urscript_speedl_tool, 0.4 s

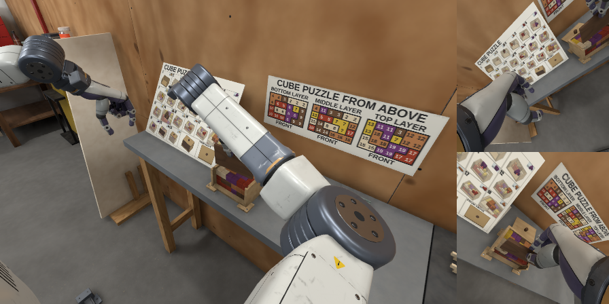R 11 349 490, 6 100 -5, 65 0 76, 0, tips 15 37 125, 16 56 126, 6 44 65, -10 41 59, -21 41 53. L -302 315 561, 0 100 0, -65 0 -76, 29, tips 15 -16 125, 15 -77 126, 7 -43 74, -9 -40 66, -22 -39 60. Camera 516, 0 59 81, 100 0 0

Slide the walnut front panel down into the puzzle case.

speedl(in_tool([0.016, -0.012, 0.027, 0.00, 0.00, -0.01]), a=5) # right
rq_move(254) # right
set_thumb([0.000, 0.000, 0.000]) # right
set_index([0.000, 0.000, 0.000]) # right
set_middle([0.000, 0.000, 0.000]) # right
set_ring([0.000, 0.000, 0.000]) # right
set_little([0.000, 0.000, 0.000]) # right
speedl(in_tool([0.000, 0.000, 0.000, 0.00, 0.00, 0.00]), a=5) # left
rq_move(176) # left
set_thumb([0.000, 0.000, 0.000]) # left
set_index([0.000, 0.000, 0.000]) # left
set_middle([0.000, 0.000, 0.000]) # left
set_ring([0.000, 0.000, 0.000]) # left
set_little([0.000, 0.000, 0.000]) # left
